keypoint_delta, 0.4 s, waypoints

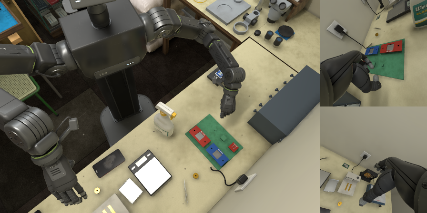R -221 621 80, 0 100 0, 44 0 -90, 81, tips 13 -10 103, 18 89 104, 3 89 105, -11 90 102, -24 88 86. L 293 988 441, 0 100 1, 13 -1 99, 11, tips 14 -23 91, 14 -56 92, 6 -36 62, -8 -33 55, -18 -33 50. Base. Camera 1903, 0 90 43, 100 0 0

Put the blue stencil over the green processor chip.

R500500500500500500500500500 L487511365512500490488500509t500500500i499500499m500501500r500500500l500500500 B500500500
